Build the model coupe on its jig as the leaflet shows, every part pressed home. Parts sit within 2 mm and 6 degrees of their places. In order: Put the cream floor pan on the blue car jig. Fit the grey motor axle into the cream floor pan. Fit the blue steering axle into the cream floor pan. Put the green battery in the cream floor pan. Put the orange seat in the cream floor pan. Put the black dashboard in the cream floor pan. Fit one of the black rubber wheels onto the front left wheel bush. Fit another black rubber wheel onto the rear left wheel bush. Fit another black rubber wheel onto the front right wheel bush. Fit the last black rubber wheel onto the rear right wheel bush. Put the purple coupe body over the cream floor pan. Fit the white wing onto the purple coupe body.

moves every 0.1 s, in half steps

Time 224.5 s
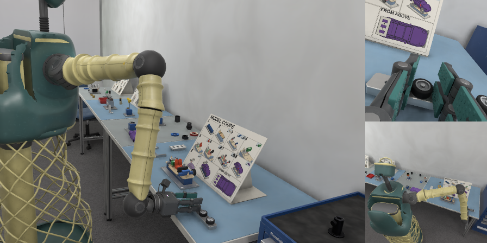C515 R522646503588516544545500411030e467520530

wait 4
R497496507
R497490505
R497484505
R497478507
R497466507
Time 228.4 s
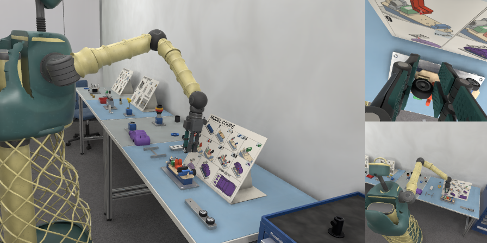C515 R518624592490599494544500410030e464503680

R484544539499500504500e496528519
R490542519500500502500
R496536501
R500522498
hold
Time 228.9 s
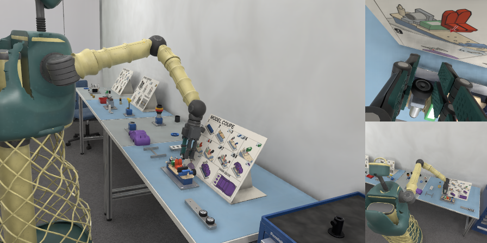C515 R516636598486599493544500410030e465510682

hold
R498496500
hold
hold
hold
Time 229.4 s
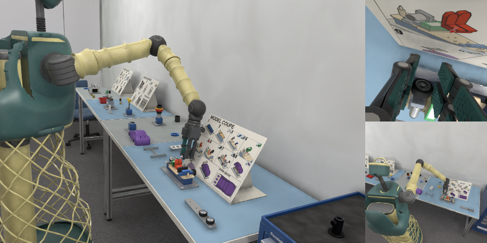C515 R516635598486599493544500410030e465510682

hold
hold
hold
R500498498
R501496496
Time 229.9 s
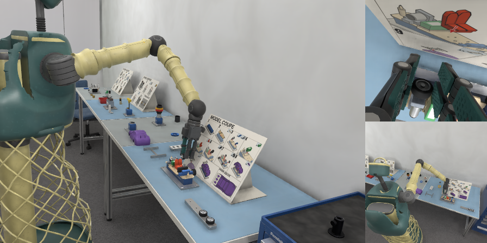C515 R515635598486599493544500410030e465510682

hold
hold
hold
R498502500
R498508500
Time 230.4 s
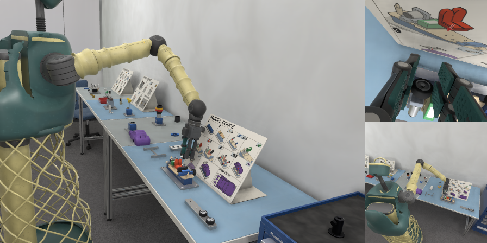C515 R516635598486599493544500410030e465510682

R500510500
R500510500498500500500
R498512500
R499512502
R500510502
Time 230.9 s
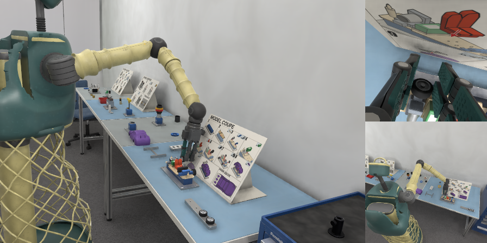C515 R516639598486599492544499410030e466513682

R500508500
R500508500
R498508500
R499506502
R499504502
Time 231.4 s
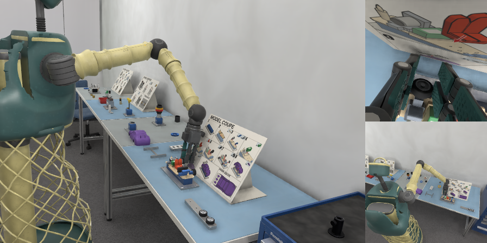C515 R516641598486599492544499410030e466514682

R500502500
hold
hold
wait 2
R497498497
hold
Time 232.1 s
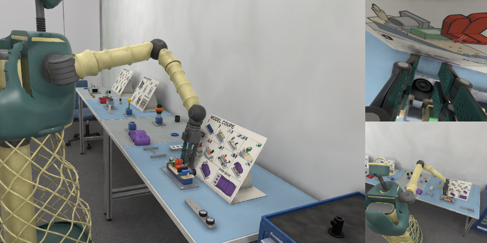C515 R516641598486599492545499410030e466515682

R497500497
R496500499
R496500499
R496498499
R495498497
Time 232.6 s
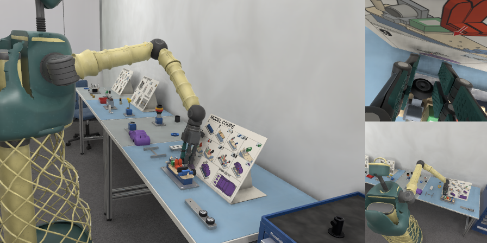C515 R515641597486599492545499410030e467514682

R493498497
R491498496
R488498494
hold
R486500493
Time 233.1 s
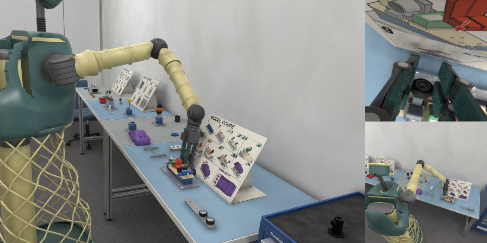C515 R515641597486599493544500410030e467514681

hold
R493500496
R495500495
R495502495
R492502494
hold
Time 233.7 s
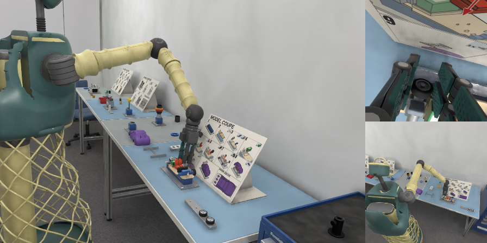C515 R513641596486599493544500410030e466513681

R498498500500500500500
hold
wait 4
R500498498
R502498500
hold
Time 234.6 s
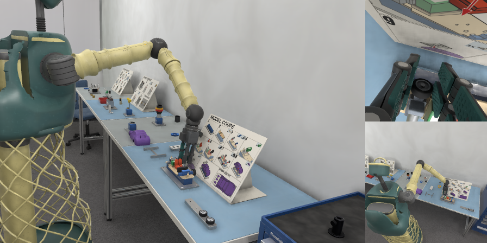C515 R513641596486599493544500410030e466513681

R502500501
hold
hold
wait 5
R500500500500500500514
R500500500500500500508
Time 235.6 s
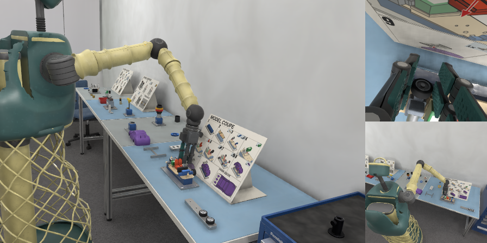C515 R513641596485599493544500410038e466514682

hold
R500496500
R500490502
R500484502
R500488502
